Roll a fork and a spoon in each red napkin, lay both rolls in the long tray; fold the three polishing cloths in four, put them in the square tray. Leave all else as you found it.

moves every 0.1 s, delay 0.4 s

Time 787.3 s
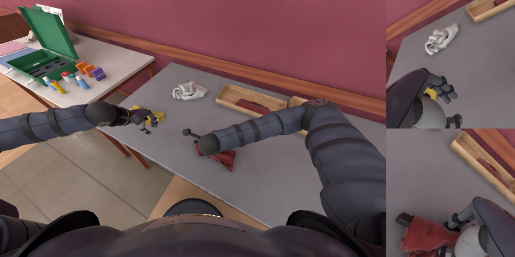C554 R520642327500600500548500588016t514522625i525553626m506554627r490542557l478542551e585571312 L451618335517598494468500405025t515473624i523433625m506433625r490460566l479461560e366557274 E500554

R500498500i498489496r500501500
R500495500
R501492500
R501491501
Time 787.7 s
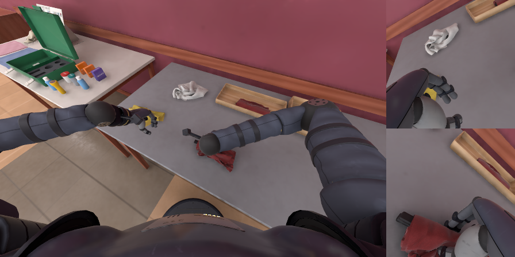C554 R520642327500600500548500588016t514522625i524553626m506553627r490542556l478542551e585571312 L451618335517598494468500405025t515473624i523433625m506433625r490460566l479461560e366557274 E500554

R501491501501500499500
R501491501
R501490501e500493501
R501490501501500500500e501490502
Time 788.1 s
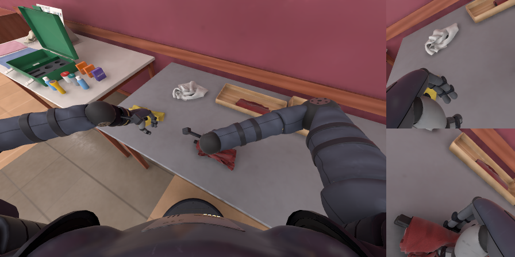C554 R520640327500600500548500588016t514522625i526553626m506553627r490543556l478542551e585570312 L451618335517598494468500405025t515473624i523433625m506433625r490460566l479461560e366557274 E500554

R502491501e500492501
R501491501e501495500
R501491502501500499500
R502491501
